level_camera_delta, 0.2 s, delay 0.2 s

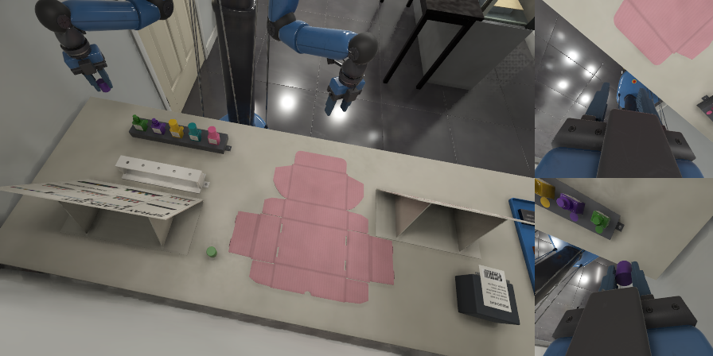R -517 633 645, 0 100 0, -89 0 -45, 28. L 272 632 581, 0 100 0, -94 0 -33, 50. Base. Camera 827, 5 90 44, 100 -6 0

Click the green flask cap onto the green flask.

R500500500500500500491 L500500500500500500500 B501502485
